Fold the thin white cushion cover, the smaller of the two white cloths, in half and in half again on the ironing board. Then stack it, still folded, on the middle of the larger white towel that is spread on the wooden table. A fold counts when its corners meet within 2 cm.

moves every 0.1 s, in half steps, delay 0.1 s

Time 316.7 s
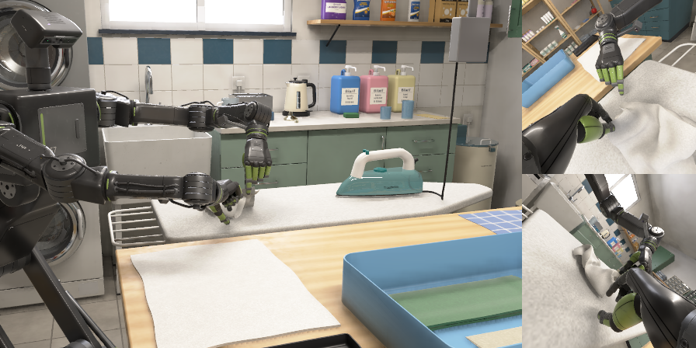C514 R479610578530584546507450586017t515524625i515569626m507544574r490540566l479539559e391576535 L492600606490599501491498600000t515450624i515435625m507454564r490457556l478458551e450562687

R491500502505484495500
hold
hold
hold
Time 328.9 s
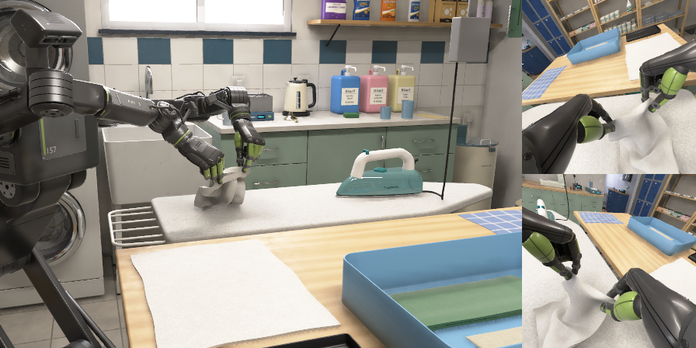C514 R471591593520591537587500451000t515539625i516554626m507545563r490543556l478542551e388529532 L487586613480596481432500574000t516450624i515435625m507454563r490457556l478458551e444557705

hold
hold
L498496502
R495496495
R491476496500496500500 L491478506500492500500
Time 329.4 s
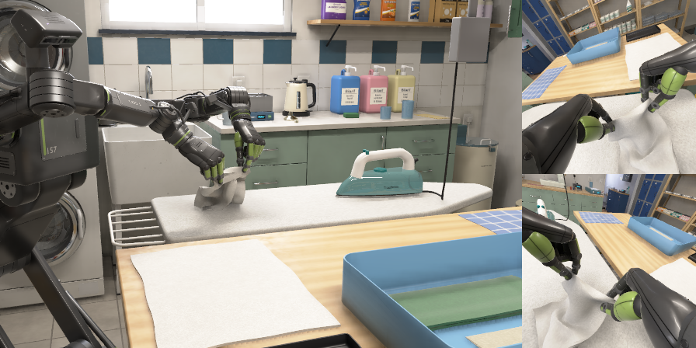C514 R471591593520591537587500451000t515539625i516554626m507545563r490543556l478542551e388529532 L487586613480596481432500574000t516450624i515435625m507454563r490457556l478458551e444557705

R484450497502492498500 L481452513500484500500
R480430498502488498500 L474432517500480500500
R480426498502486498500 L472428517500478500500
R482428499500488498500e478470490 L475430515502478500500
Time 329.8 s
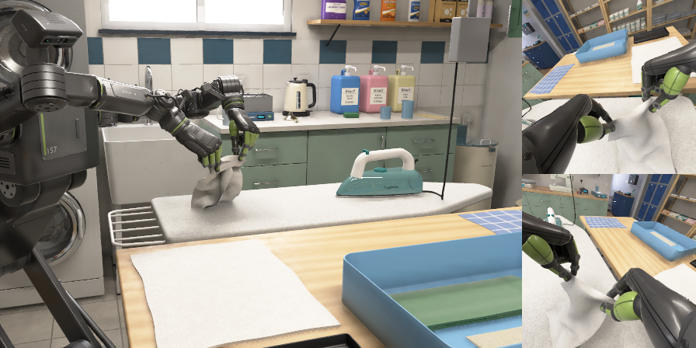C514 R469581593518590539590500457000t516539625i516554626m507545563r490543556l478542551e385526530 L483576615482596478425500566000t516450624i515435625m507454563r490457556l478458551e442554707

R484430499500490500500e479470494 L477432514502482500500
R484432499500492500500e481474494 L481432513502486498500
R484432497500492500500e483478495 L481432513500488498500
R486434497500492500500e486480497 L482436511500488500500
